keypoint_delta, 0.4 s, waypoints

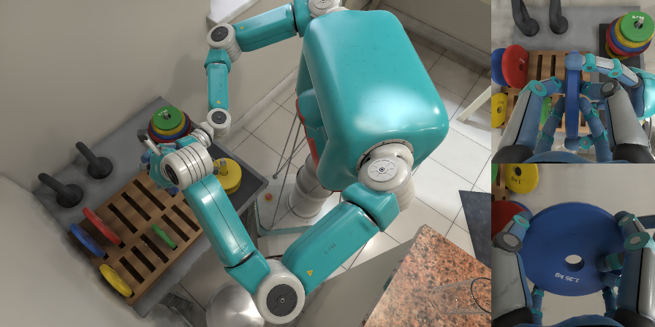R -203 691 335, -65 -3 -76, -31 -90 30, 120, tips 0 -66 124, 66 0 124, 0 67 123, -66 0 124. L -199 651 330, -49 79 37, 3 -41 91, 17, tips 0 15 122, 15 0 122, 0 -16 122, -16 0 122. Base. Camera 1670, 2 88 47, 100 -2 0

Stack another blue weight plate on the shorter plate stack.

R501499500496485504505512496t500530502i452500498m500452498r547500498 L502498500499496507499503492t500504500i503500500m500496501r497500500 B500500500
